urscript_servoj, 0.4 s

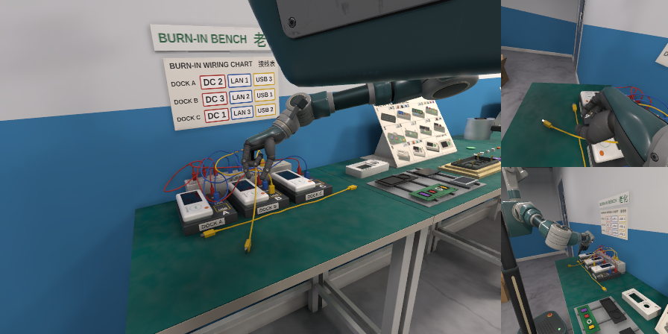R joints 7 67 -28 109 109 -46 -31, 402 -179 141, -21 44 -87, 72 67 16, 10, tips 15 30 125, 15 65 126, 6 44 74, -10 40 66, -22 39 59. Torso joints 775. Base. Camera -6 211 345, 70 -64 -31, -69 -72 -7
servoj([0.1210, 1.1739, -0.4947, 1.9024, 1.9088, -0.7998, -0.5455])
rq_move(230)
set_thumb([0.015, 0.030, 0.125])
set_index([0.015, 0.065, 0.126])
set_middle([0.006, 0.044, 0.074])
set_ring([-0.010, 0.040, 0.066])
set_little([-0.022, 0.039, 0.059])
set_torso([0.775])
set_base([0.000, 0.000, 0.0000])

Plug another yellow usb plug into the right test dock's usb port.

servoj([0.1105, 0.9969, -0.6098, 1.7563, 1.9083, -0.8134, -0.4020])
rq_move(229)
set_thumb([0.015, 0.029, 0.125])
set_index([0.015, 0.064, 0.125])
set_little([-0.022, 0.040, 0.059])
set_base([0.000, 0.000, 0.0004])
